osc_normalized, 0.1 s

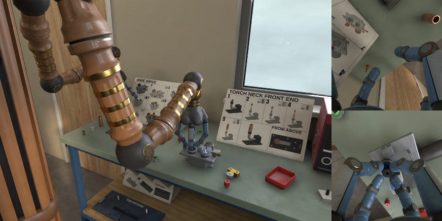R 553 -144 107, 0 0 -100, 67 -74 0, 25, tips 0 -22 179, 21 1 179, 0 22 179, -22 0 179. L 538 548 165, 0 0 -100, -90 -44 0, 51, tips 0 35 179, 145 0 158, 0 -35 179, -145 0 158. Base. Camera -91 -793 606, 57 74 -35, 79 -61 -1

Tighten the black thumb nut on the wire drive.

[-0.001, -0.001, -0.003, 0.003, 0.005, 0.310, 0.71, 0.000, 0.000, 0.000, 0.013, 0.000, -0.001, 0.000, 0.000, 0.000, 0.000, 0.000, 0.000, 0.000, 0.000, 0.000, 0.000, 0.000, 0.000, 0.48, 0.000, 0.000, 0.000, 0.000, 0.000, 0.000, 0.000, 0.000, 0.000, 0.000, 0.000, 0.000, 0.000, 0.000, 0.000]
